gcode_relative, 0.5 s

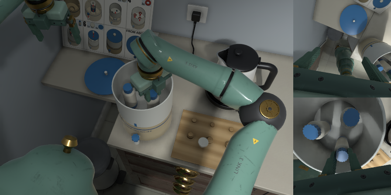R 461 -105 238, 0 0 -100, 70 -71 0, 29. L 560 189 353, 0 0 -100, 0 -100 0, 110. Camera 60 -184 919, 49 12 -86, 14 -99 -6

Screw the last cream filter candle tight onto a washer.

T1 G91 G1 X0.4 Y0.2 Z-0.7 A0.0 B0.0 C5.8 S44.1
